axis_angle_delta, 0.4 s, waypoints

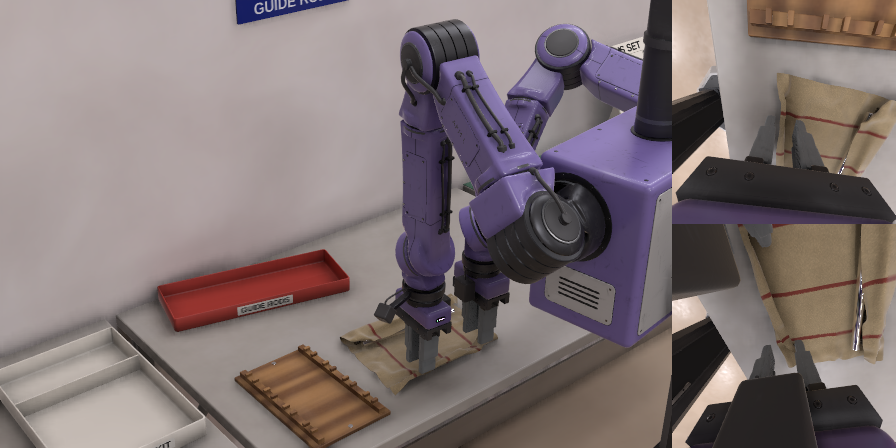R 316 25 839, 1 0 -100, 97 -23 1, 31. L 333 158 836, 2 -1 -100, 97 -23 3, 26. Base. Camera -566 1211 1815, 64 -61 -46, -70 -71 -2

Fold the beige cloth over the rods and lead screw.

right position: -0.6 0.1 -2.1; rotation: -0.32 -0.88 0.35 1.7
left position: -0.3 -0.1 -2.0; rotation: -0.28 -0.92 0.27 2.1
base: 0.0 0.0 0.0
